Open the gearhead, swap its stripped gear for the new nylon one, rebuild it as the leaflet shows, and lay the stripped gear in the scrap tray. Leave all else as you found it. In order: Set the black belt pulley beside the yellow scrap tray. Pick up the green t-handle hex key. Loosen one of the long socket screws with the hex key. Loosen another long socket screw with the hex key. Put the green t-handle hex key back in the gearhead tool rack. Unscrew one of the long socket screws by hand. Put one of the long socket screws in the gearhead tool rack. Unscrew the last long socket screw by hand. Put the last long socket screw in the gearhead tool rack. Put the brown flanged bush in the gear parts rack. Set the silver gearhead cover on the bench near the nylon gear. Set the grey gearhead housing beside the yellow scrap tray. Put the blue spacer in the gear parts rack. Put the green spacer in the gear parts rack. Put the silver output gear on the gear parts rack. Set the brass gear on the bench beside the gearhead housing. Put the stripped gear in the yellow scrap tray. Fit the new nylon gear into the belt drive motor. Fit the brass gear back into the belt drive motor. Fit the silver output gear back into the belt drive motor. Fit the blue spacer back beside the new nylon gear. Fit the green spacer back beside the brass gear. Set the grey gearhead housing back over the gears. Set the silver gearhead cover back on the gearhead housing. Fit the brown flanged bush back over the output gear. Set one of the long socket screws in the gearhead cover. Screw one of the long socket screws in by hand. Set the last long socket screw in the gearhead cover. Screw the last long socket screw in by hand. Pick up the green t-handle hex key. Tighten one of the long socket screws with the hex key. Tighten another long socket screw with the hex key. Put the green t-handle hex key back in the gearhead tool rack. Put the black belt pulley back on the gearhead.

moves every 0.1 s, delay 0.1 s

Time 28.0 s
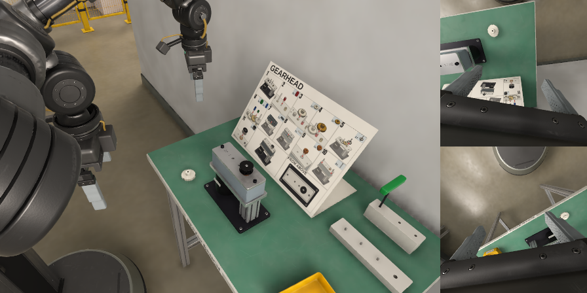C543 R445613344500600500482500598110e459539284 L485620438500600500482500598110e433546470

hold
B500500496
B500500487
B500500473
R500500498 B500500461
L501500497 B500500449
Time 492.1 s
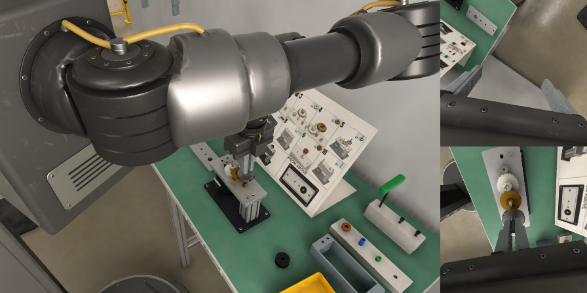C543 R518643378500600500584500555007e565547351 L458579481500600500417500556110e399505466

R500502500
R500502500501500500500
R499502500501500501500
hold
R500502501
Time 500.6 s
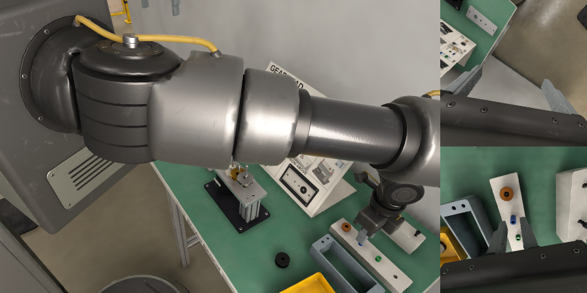C543 R592673346500600500585500553024e572559308 L458579481500600500417500556110e399505466

R500501500
R500504499
R499506499
R499506499
R500506500
R500507500
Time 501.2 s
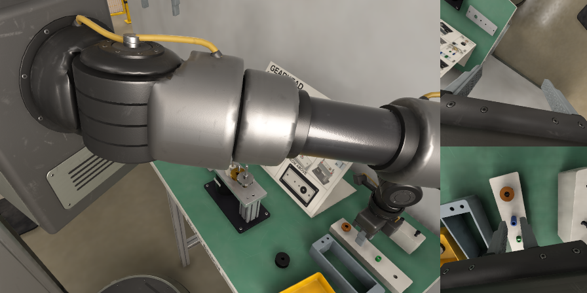C543 R591675346500600500585500553024e572560308 L458579481500600500417500556110e399505466

R500507500
R499506500
R500505500
R500504500
R500504500
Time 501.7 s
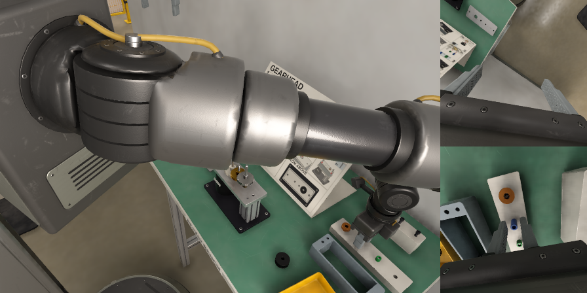C543 R591678346500600500585500553024e572562309 L458579481500600500417500556110e399505466

hold
hold
hold
R500500500500500500476
hold
hold
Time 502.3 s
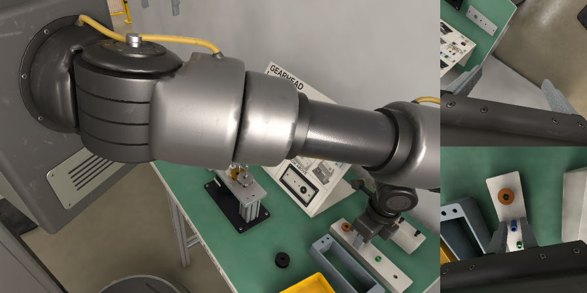C543 R591679346500600500585500553024e572563310 L458579481500600500417500556110e399505466

hold
hold
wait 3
R500496499
R500492499
R500486499
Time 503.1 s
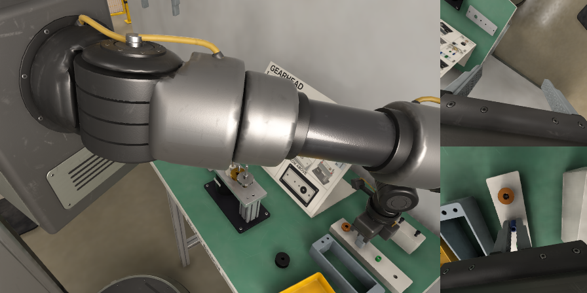C543 R592678346500600500585500553011e572563310 L458579481500600500417500556110e399505466

R499480499
R499469500
R499458501
R499449501500500500500
R496446502
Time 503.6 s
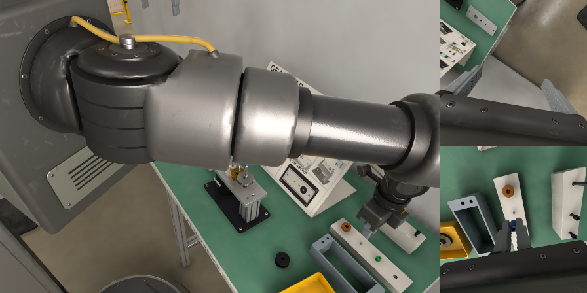C543 R591664346500600500585500553011e573555304 L458579481500600500417500556110e399505466

R489449505e500474486
R481456510
R471466516
R462474522
R455483525
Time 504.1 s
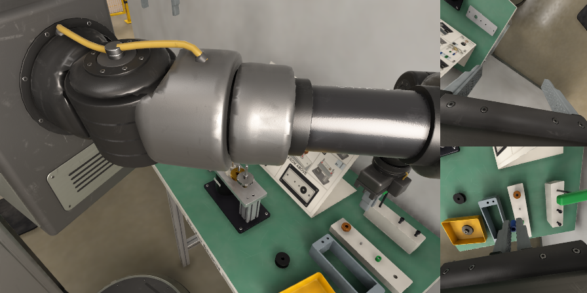C543 R583642351500600500585499553011e573544298 L458579481500600500417500556110e399505466

R451488525
R450490526
R450490527e501493535
R449491527e500492540
R449492527e498493544
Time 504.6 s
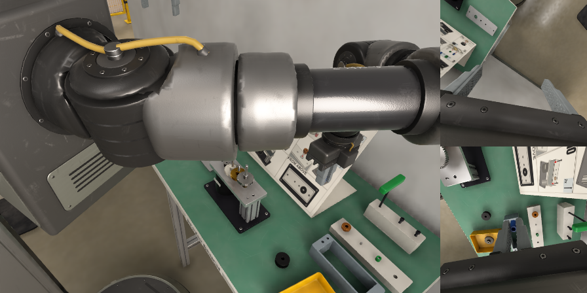C543 R559636364500600500585500553011e574542309 L458579481500600500417500556110e399505466

R449492527
R449491527
R450490526
R452490525e486491552
R458492522e482484550
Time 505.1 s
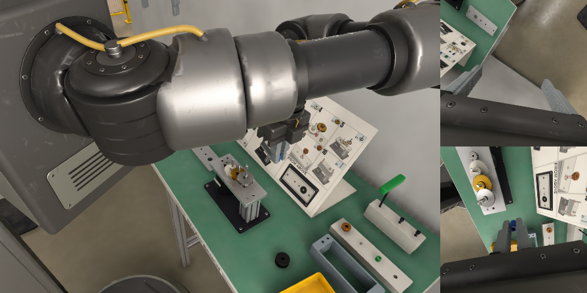C543 R534631378500600500585500553011e571539333 L458579481500600500417500556110e399505466

R464494519e481483544
R469498516
R471501515
R474505514
R476508513
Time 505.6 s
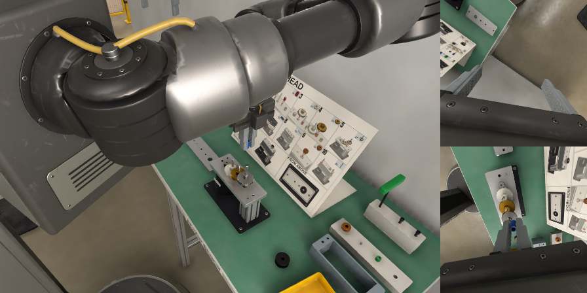C543 R517630387500600500585500553011e563534355 L458579481500600500417500556110e399505466

R481514510
R487519507
R494521503
R498520500
R500515499
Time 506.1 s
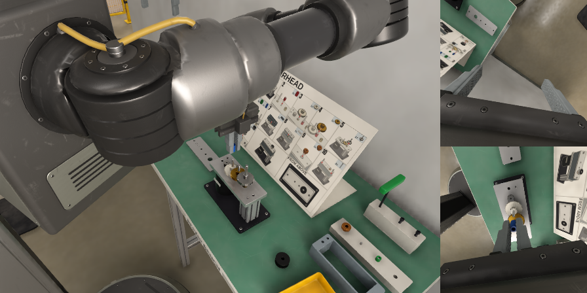C543 R510638391500600500585500553011e557541365 L458579481500600500417500556110e399505466

R501509499
R500506499
R500505500
R500505500
R500504500
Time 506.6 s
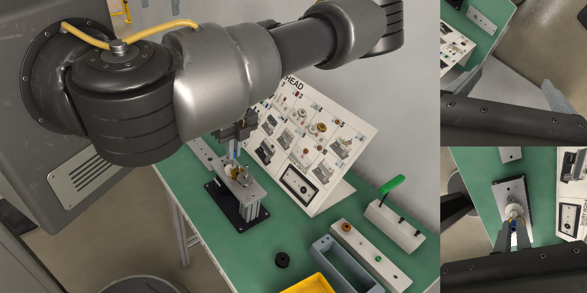C543 R510642391500600500585500553011e557545365 L458579481500600500417500556110e399505466

hold
hold
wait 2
R499500500
hold
R500501501
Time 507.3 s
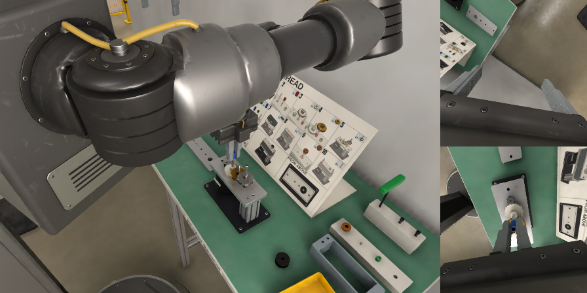C543 R510643391500600500585500553011e557546365 L458579481500600500417500556110e399505466

R500501501
R500502501
R499502500
R499502499
R500502499
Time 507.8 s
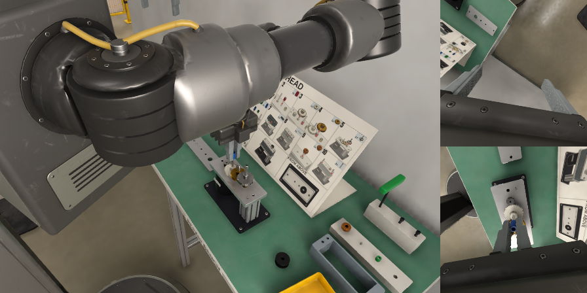C543 R510644391500600500585500553011e557547365 L458579481500600500417500556110e399505466

R500502500
R500503500
R500504500
R500505500e499501501
R500505500
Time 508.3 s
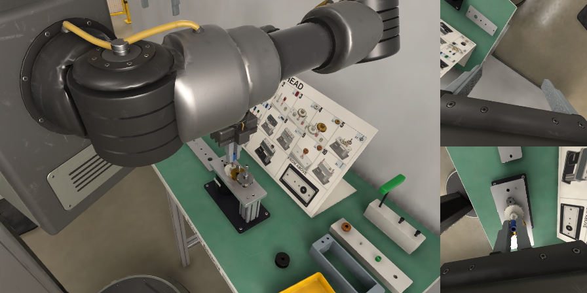C543 R510645391500600500585500553011e557548366 L458579481500600500417500556110e399505466

R500505500
R500505500
R500505500
R500505500
R500505500
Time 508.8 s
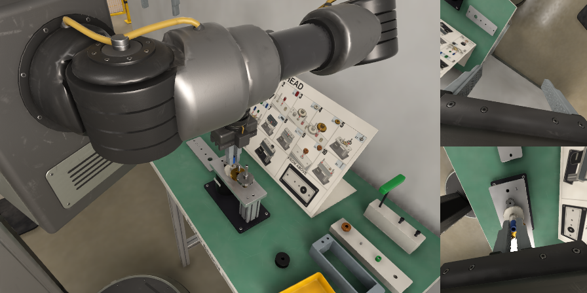C543 R510648391500600500585500553011e557549366 L458579481500600500417500556110e399505467

R500505500
R500504500
R500504500
R500503501
R500503501
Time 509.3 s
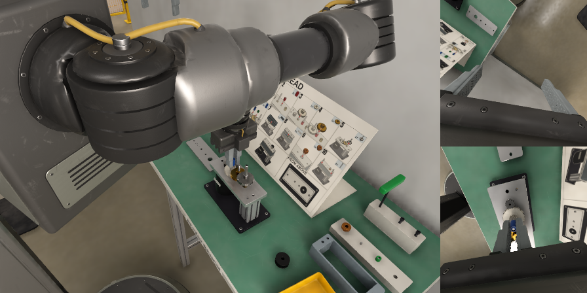C543 R510650391500600500585500553011e557551366 L458579481500600500417500556110e399505467

R500502501
R499503501
R499503501
R499503500
R500500500
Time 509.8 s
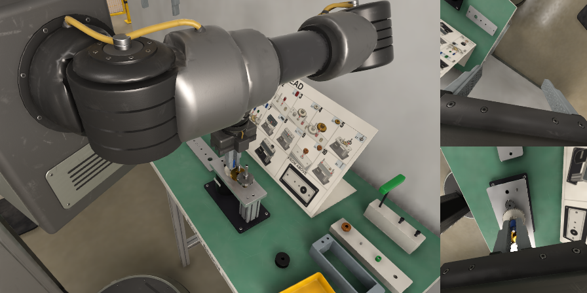C543 R510652391500600500585500553011e556552366 L458579481500600500417500556110e399505467

hold
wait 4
R500500501500500500515
R499500501500500500513
hold
hold
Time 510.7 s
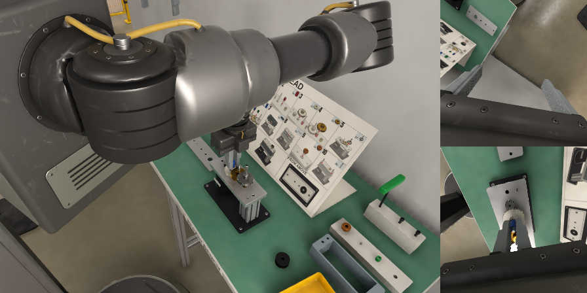C543 R510652391500600500585500553013e556552366 L458579481500600500417500556110e399505467

hold
hold
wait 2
R500494499
R500488499
R500481500
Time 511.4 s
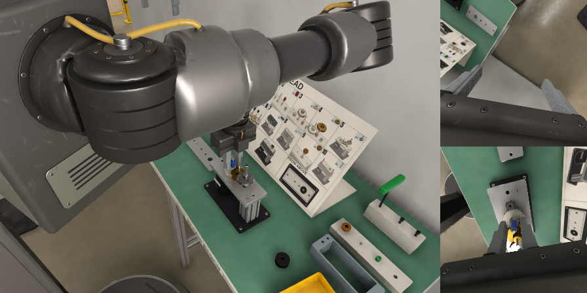C543 R510651391500600500585500553024e556552366 L458579481500600500417500556110e399505467

R500476499
R499469499
R500464499
R505466497
R511474494
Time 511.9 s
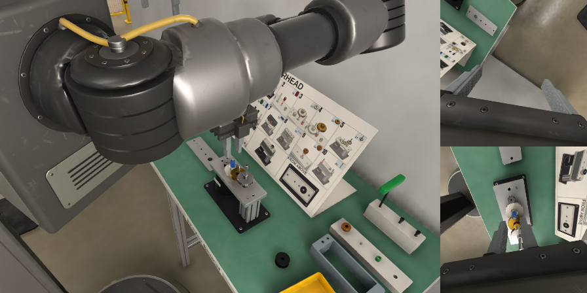C543 R510638391500600500585500553024e557542365 L458579481500600500417500556110e399505467

R520487489
R529497484
R538503477e522499458
R545505474e523500449
R547506472e521502446
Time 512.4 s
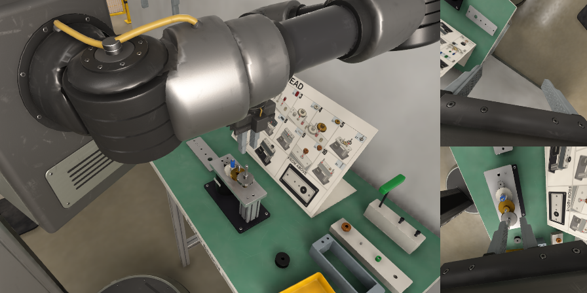C543 R521632384500600500585500553024e565536352 L458579481500600500417500556110e399505467

R547506471
R547506470
R547507468
R547505469
R547504469
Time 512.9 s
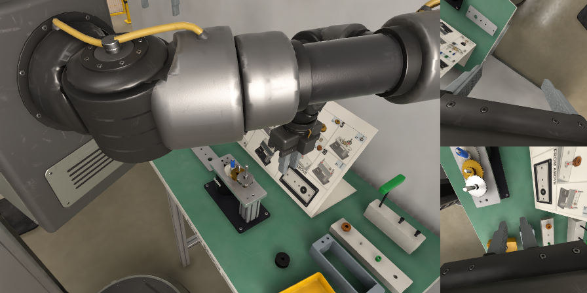C543 R544635370500600500585500553024e573538324 L458579481500600500417500556110e399504467

R547504470
R548503469e498501457
R547504470e497501462
R547505471e496503468
R547506472e497504473
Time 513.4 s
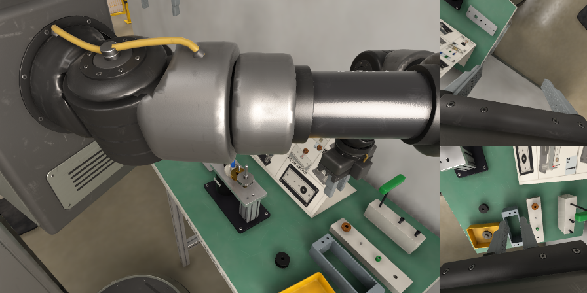C543 R568637354499600500585500553024e573540300 L458579481500600500417500556110e399505466

R546507472500500499500e496504478
R545510472
R542516474
R536525480e500514498 Le500499500
R528536485
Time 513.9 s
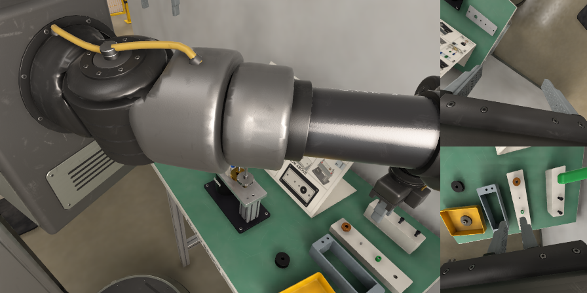C543 R590641340500600500585500553024e571543290 L458579481500600500417500556110e399505466

R517542492
R509544497
R502544500
R499541501
R498534501
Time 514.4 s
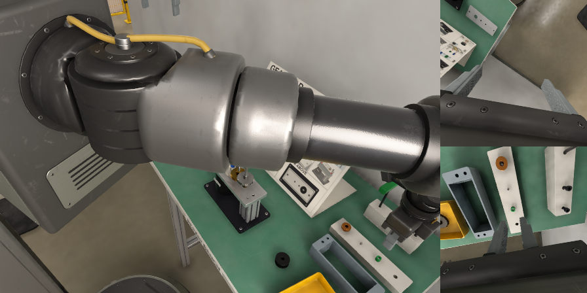C543 R599661336500600500585500553024e572552297 L458579481500600500417500556110e399505467

R498523501
R499514500
R500509499
R500506500
R499505500
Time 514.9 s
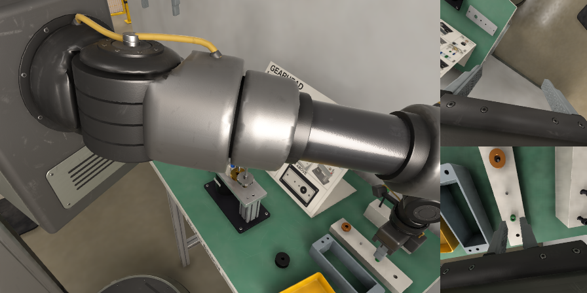C543 R598673336500600500585500553024e572558301 L458579481500600500417500556110e399505467

hold
hold
hold
R500500500
R500502501
R499505501
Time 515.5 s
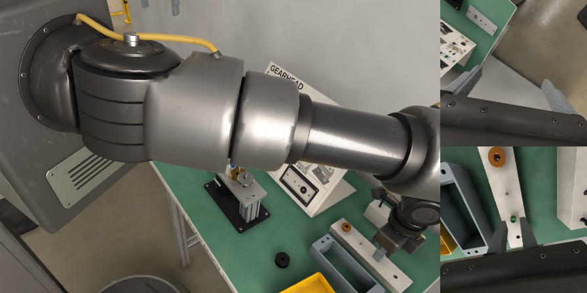C543 R598674336500600500585500553024e572559302 L458579481500600500417500556110e399505467

R499506501
R499507500
R500507499
R500506499
R500505500
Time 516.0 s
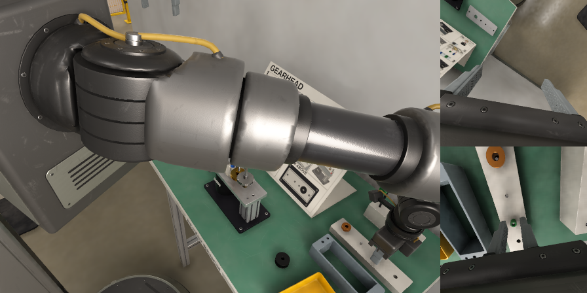C543 R598677336500600500585500553024e572561303 L458579481500600500417500556110e399505467

R499505500
hold
hold
hold
R500499500500500500476
hold
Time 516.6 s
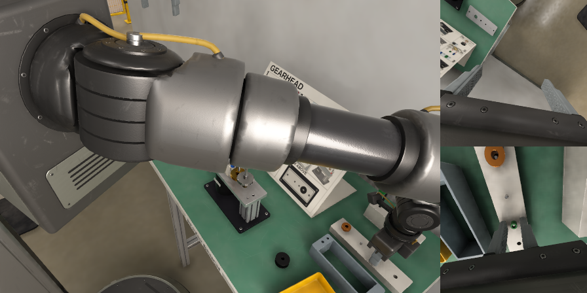C543 R598679336500600500585500553024e572562304 L458579481500600500417500556110e399505467

hold
R500500500
hold
hold
R500496500
R500491500
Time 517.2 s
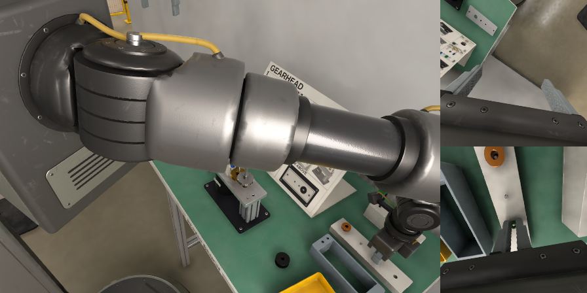C543 R598679336500600500585500553011e572562304 L458579481500600500417500556110e399505467

R500487499
R500482499
R500471500
R500460500
R499452500
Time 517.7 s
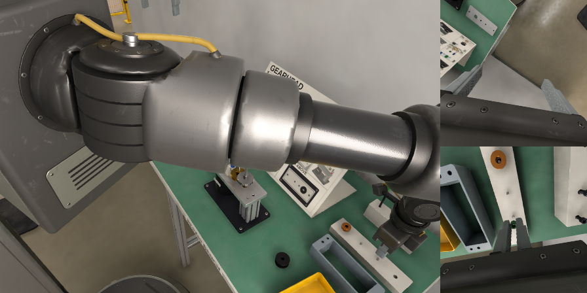C543 R598669336500600500585499553011e572557300 L458579481500600500417500556110e399505467

R496448502e499473481
R489451506
R481456511
R472467516
R465474521
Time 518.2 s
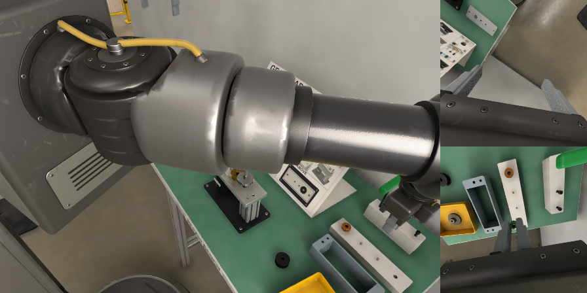C543 R593646339501600501585499553011e571546291 L458579481500600500417500556110e399505466

R458483525
R456488528
R455491529e504494524
R455491530e504493529
R454492529e504494531
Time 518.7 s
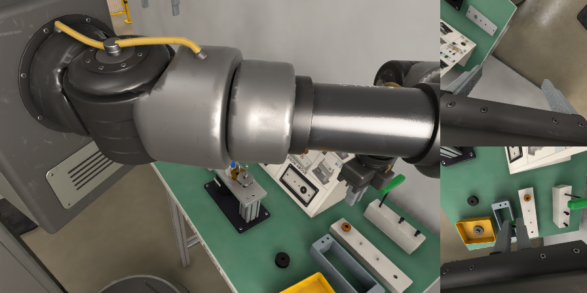C543 R573638352501600500585499553011e572543296 L458579481500600500417500556110e399505467

R453492528e503496534
R452491529e501495541
R452491530e500494545
R452491529e497494549
R451490528e494494551
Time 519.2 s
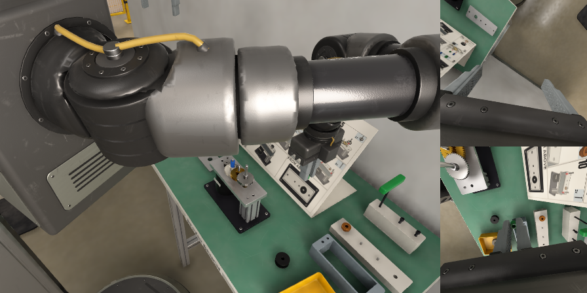C543 R549634366501600500585499553011e574540315 L458579481500600500417500556110e399505466

R453491526e491494551
R457492524
R463493521
R468496517
R472500513e486491535
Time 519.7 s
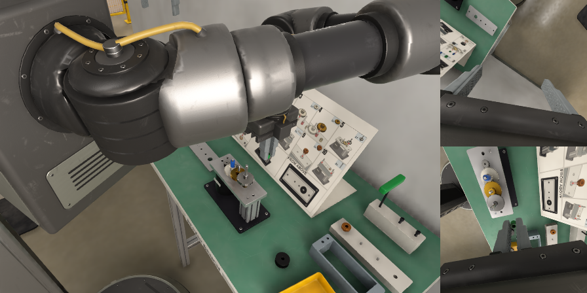C543 R528630379500600500585500553011e569537339 L458579481500600500417500556110e399505466

R472502511e485490534
R473505510e485496532
R474508508e488505527
R482513505e490511520
R491518503e495516511
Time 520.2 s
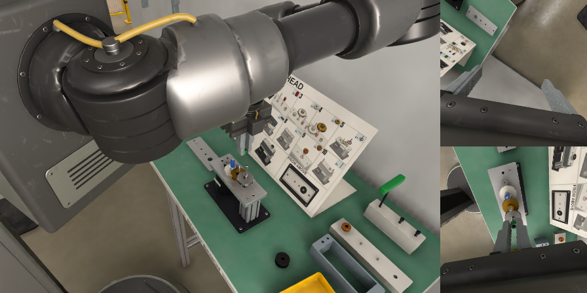C543 R515632384500600500585500553011e562536356 L458579481500600500417500556110e399505467

R497521500e498518505
R500519500e499515503
R500514500
R500508500
R500505499
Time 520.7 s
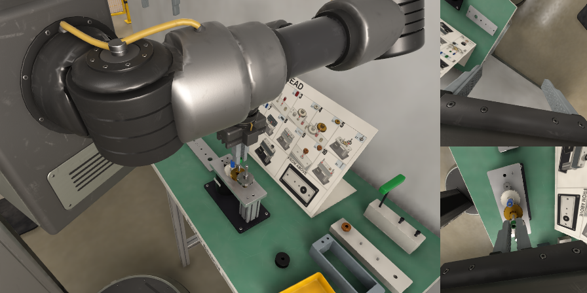C543 R514641385500600500585500553011e561543360 L458579481500600500417500556110e399505466

R500504500
R500504500
R500504500
hold
hold
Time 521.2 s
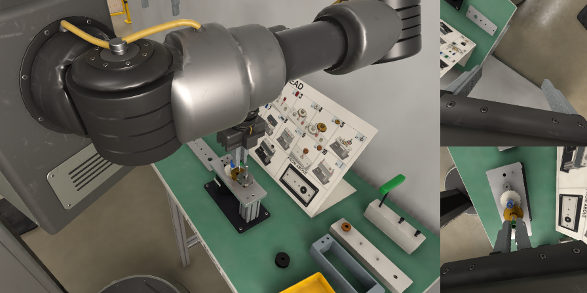C543 R514643384500600500585500553011e561545360 L458579481500600500417500556110e399505466

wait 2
R499500499
R499501499
R500502499
R500502500
R500502500
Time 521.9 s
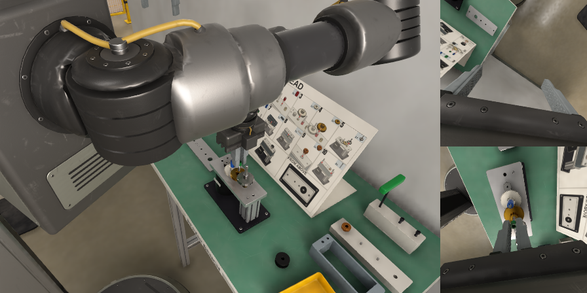C543 R514643384500600500585500553011e561545360 L458579481500600500417500556110e399505466

R500503500
R500503500
R499503500
R499502500
R500502500
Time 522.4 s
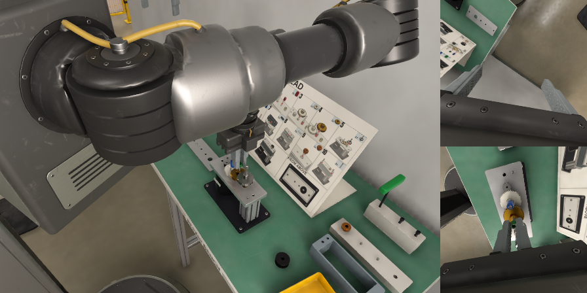C543 R514645384500600500585500553011e561547360 L458579481500600500417500556110e399505466

R500503500
R500504500
R500504500
R500504500
R500504500
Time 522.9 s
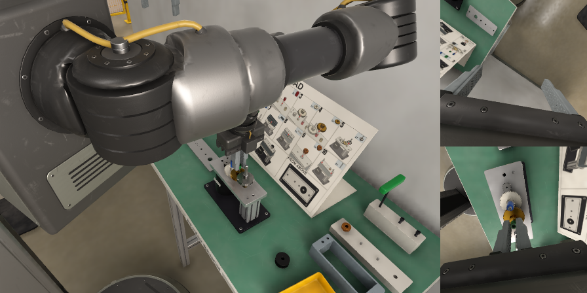C543 R514646384500600500585500553011e561548360 L458579481500600500417500556110e399505466

R500504500
R500504500
R500503500
R500503499
R500503499
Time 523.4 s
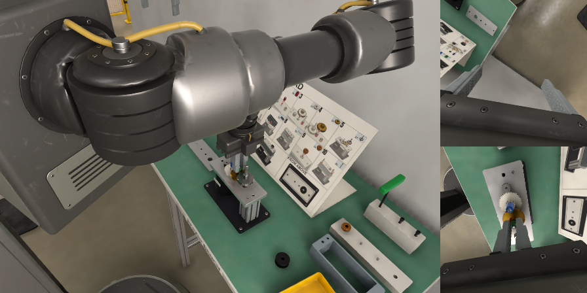C543 R514648385500600500585500553011e561550360 L458579481500600500417500556110e399505466

hold
R500502500
R500504500
R500500500
hold
hold
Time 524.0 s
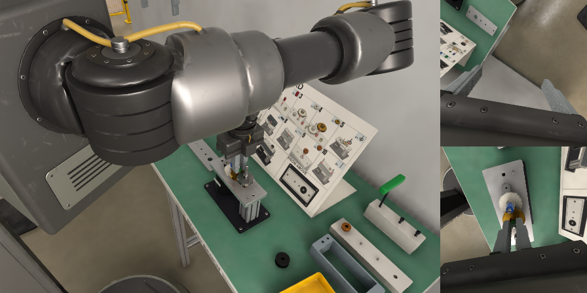C543 R514649384500600500585500553011e561550360 L458579481500600500417500556110e399505466

hold
hold
hold
R500500500500500500514
R500500500500500500513
hold
